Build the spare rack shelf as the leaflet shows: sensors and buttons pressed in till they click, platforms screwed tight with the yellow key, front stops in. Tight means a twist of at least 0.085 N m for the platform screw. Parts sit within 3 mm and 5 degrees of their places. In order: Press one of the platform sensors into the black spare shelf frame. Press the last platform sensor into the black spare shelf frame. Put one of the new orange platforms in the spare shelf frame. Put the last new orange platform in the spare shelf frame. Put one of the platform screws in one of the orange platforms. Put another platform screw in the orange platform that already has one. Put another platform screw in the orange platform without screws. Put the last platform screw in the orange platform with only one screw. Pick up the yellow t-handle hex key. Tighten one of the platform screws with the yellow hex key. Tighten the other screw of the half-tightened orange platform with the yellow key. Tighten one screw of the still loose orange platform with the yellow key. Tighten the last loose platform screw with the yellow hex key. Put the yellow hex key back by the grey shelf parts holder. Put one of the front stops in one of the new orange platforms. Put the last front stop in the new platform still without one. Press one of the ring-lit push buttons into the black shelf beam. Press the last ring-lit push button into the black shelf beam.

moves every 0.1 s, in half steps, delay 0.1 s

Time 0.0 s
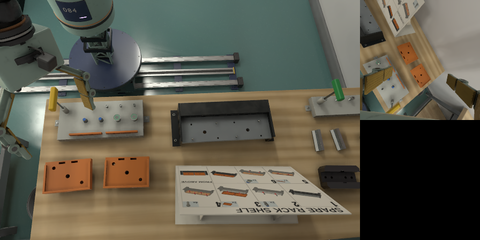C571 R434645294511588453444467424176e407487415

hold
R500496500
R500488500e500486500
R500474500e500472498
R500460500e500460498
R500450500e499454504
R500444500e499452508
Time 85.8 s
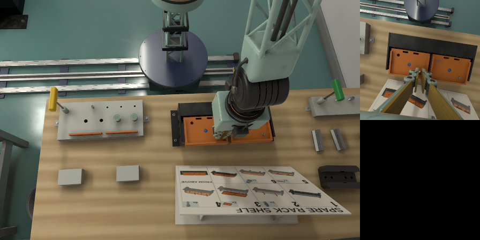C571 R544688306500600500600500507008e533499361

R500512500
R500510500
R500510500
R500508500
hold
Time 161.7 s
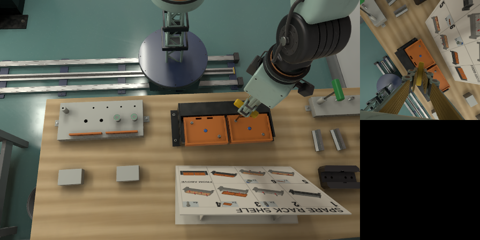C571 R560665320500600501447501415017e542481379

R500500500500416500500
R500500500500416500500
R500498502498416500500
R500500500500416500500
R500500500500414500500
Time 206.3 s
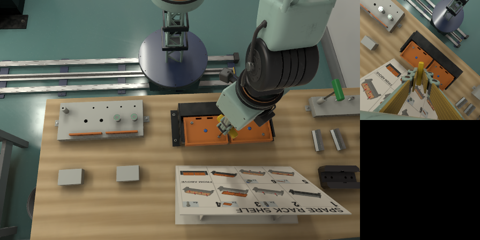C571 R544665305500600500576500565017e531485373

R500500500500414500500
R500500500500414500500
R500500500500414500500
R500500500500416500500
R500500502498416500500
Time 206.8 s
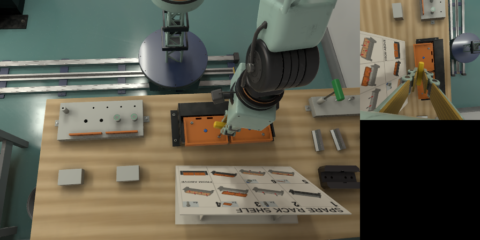C571 R544665305500600500508500600017e531485373

R500500502498414500500
R502498500500414500500
R500498498500414500500
R500500498502414500500
R500502500500422500500
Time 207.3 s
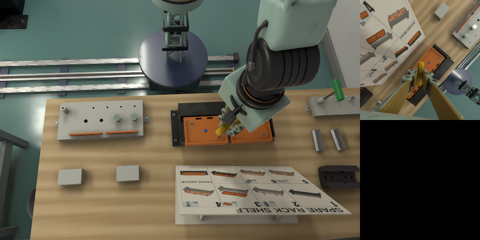C571 R544665305500600500436500577017e531485373

R502508500500452500500
R500512500
hold
hold
R500500502500500500500
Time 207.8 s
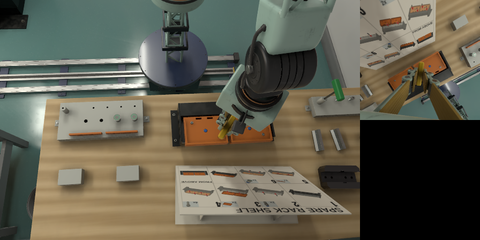C571 R544667305500600500417500556017e531486372

hold
hold
R500500500502532500500
R500500500502566500500
R500500500502584500500
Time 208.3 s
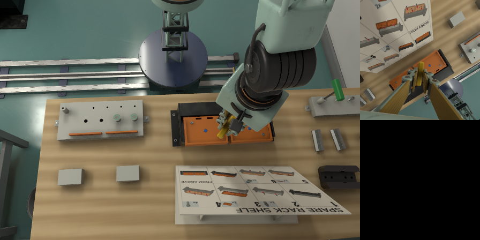C571 R544667305500600500426500567017e531486372

R500500500502584500500
R500500500502584500500
R500500502500582500500
R498500502500582500500
R498500502500584500500
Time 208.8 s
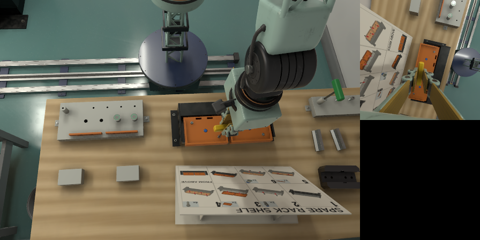C571 R544667305500600500492500600017e531486372

R500500498504584501500
R502500498504582503500
R500500500502582502500
R500500502500584502500
R497500504498584500500
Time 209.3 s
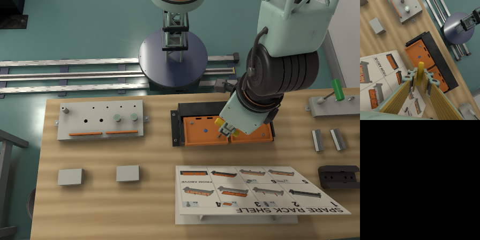C571 R544667305500600501562500578017e532486371

R500500502500584500500
R498500500502582500500
R500500498504582503500
R500500500502584502500
R500500502500584502500
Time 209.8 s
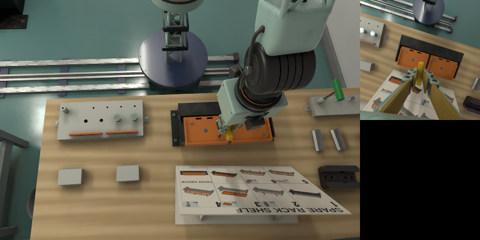C571 R544667305500600501599500514017e531486372

R501500504498582502500
R500500500502584500500
R500500498504584501500
R500500498502584500500
R500500500500582502500
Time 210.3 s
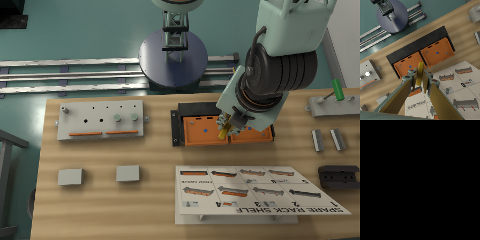C571 R544667305500600501582501442017e531486372

R500500502498582502500
R498500500500584500500
R498500500500584500500
R500500502500584502500
R502500502499584504500
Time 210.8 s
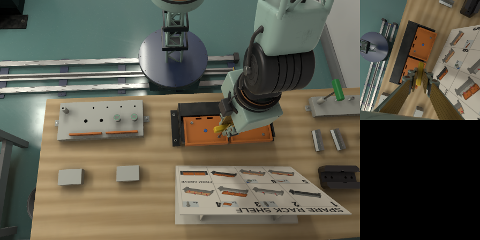C571 R544667305501600501520501402017e531486371

R500500502500582502500
R498500500502582500500
R500500500502584500500
R500500500502584502500
R500500500502584502500
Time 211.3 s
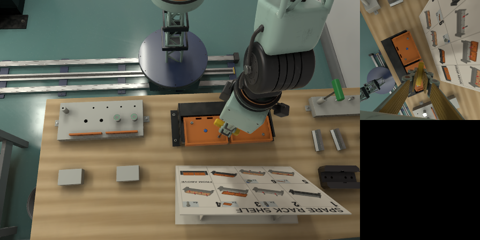C571 R544667305500600500447501415017e531486372

R498500502500582500500
R500500502500578500500
R502494502500546502500
R500488498504504503500
R500488498504460503500
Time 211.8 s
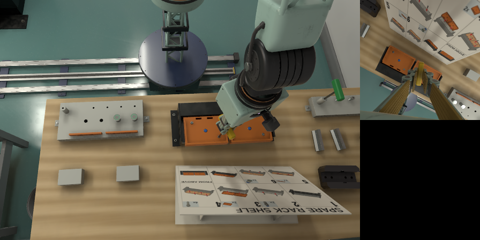C571 R544666305500600499409500458017e531486372

R498494498502432498500
R500500500500418498500
R500500502498416498500
R502500502498416500500
R500500502498414500500
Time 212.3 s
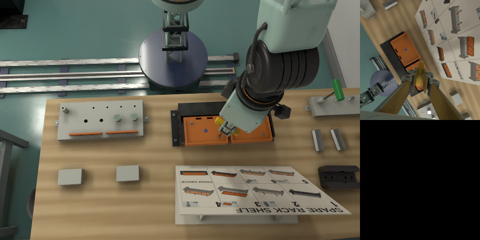C571 R544665305500600500452500412017e531485372

R500500500500414500500
R500500500500416500500
R500498500500416500500
R500500500500414500500
R500500500500414500500
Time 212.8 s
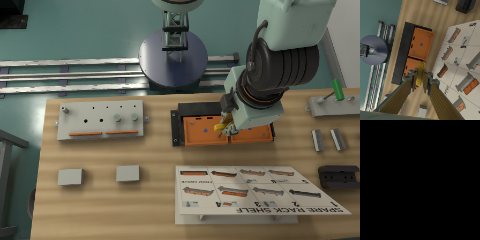C571 R544665305500600500527500404017e531485373

R500500500500414500500
R498500500500416500500
R498500500500416500500
R500500500500414500500
R500500500500414500500
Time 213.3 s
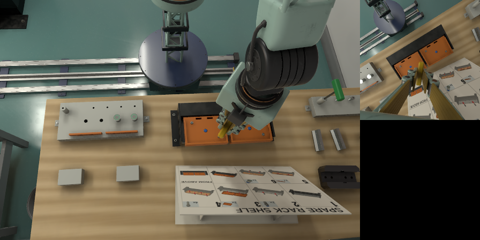C571 R544665305500600500586500450017e531485373

R500498500500414500500
R500500500500416500500
R500500500500414500500
R500500498500414500500
R500500498500414500500
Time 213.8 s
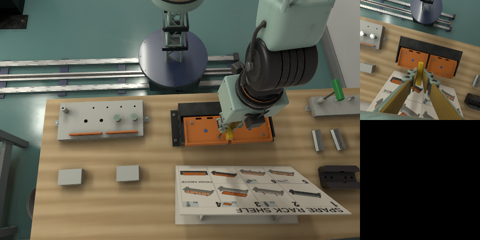C571 R544665305500600500597500525017e531485373

R500500500500416500500
R500500500500416500500
R500498500500414500500
R500498500500414500500
R500500500500414500500
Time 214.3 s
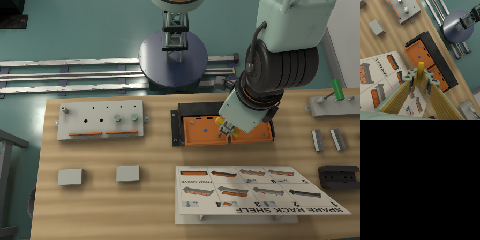C571 R544665305500600500552500585017e531485373

R500500500500414500500
R500500500500414500500
R500500502498416500500
R500500502498416500500
R500500498500414500500
